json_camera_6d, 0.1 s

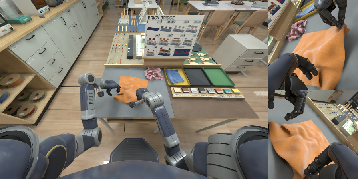R 37 68 654, -3 50 87, -34 -82 46, 0, tips 14 37 126, 25 47 125, 6 50 127, -10 43 56, -22 42 51. L -149 26 675, 0 58 82, -83 45 -32, 38, tips 15 -20 124, 24 -73 125, 6 -73 125, -10 -40 67, -21 -40 59. Base. Head 0 54. Camera 644, 0 -58 -81
{"right": {"position": [0.037, 0.068, 0.654], "rotation": [-0.940, 0.278, -0.198, -0.339, -0.820, 0.461], "gripper": 0.000, "thumb": [0.014, 0.037, 0.126], "index": [0.025, 0.047, 0.125], "middle": [0.006, 0.050, 0.127], "ring": [-0.010, 0.043, 0.056], "little": [-0.022, 0.042, 0.051]}, "left": {"position": [-0.149, 0.026, 0.675], "rotation": [0.554, 0.680, -0.481, -0.833, 0.452, -0.320], "gripper": 0.038, "thumb": [0.015, -0.020, 0.124], "index": [0.024, -0.073, 0.125], "middle": [0.006, -0.073, 0.125], "ring": [-0.010, -0.040, 0.067], "little": [-0.021, -0.040, 0.059]}, "base": [0.000, 0.000, 0.000], "head": [0.001, 0.949]}

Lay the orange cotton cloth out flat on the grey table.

{"right": {"position": [0.037, 0.068, 0.654], "rotation": [-0.940, 0.278, -0.198, -0.339, -0.820, 0.461], "gripper": 0.000, "thumb": [0.018, 0.070, 0.111], "index": [0.019, 0.034, 0.119], "middle": [0.005, 0.033, 0.117], "ring": [-0.010, 0.043, 0.056], "little": [-0.021, 0.042, 0.051]}, "left": {"position": [-0.132, 0.036, 0.688], "rotation": [0.440, 0.729, -0.523, -0.898, 0.364, -0.249], "gripper": 0.038, "thumb": [0.015, -0.021, 0.124], "index": [0.024, -0.073, 0.125], "middle": [0.006, -0.073, 0.125], "ring": [-0.010, -0.039, 0.066], "little": [-0.021, -0.040, 0.059]}, "base": [0.000, 0.000, 0.000], "head": [0.002, 0.949]}
